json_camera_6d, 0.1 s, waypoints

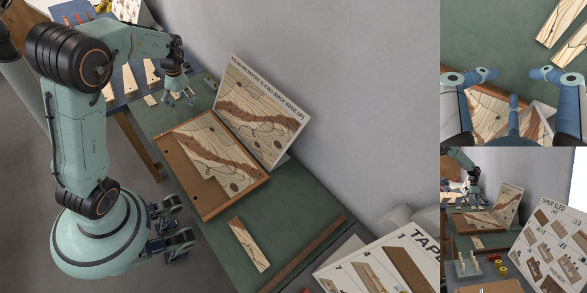R -166 -188 878, 1 55 83, 83 -47 30, 57, tips 0 -37 139, 31 19 139, -32 19 139. Base. Camera 693, 0 -54 -84
{"arm": {"position": [-0.166, -0.188, 0.878], "rotation": [-0.559, -0.688, 0.463, 0.829, -0.470, 0.302], "gripper": 0.057, "thumb": [0.000, -0.037, 0.139], "index": [0.031, 0.019, 0.139], "middle": [-0.032, 0.019, 0.139]}, "base": [0.000, 0.000, 0.000]}

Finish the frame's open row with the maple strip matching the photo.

{"arm": {"position": [-0.201, -0.267, 0.943], "rotation": [-0.562, -0.693, 0.451, 0.827, -0.488, 0.280], "gripper": 0.058, "thumb": [0.000, -0.038, 0.139], "index": [0.031, 0.019, 0.139], "middle": [-0.032, 0.019, 0.139]}, "base": [0.000, 0.000, 0.000]}
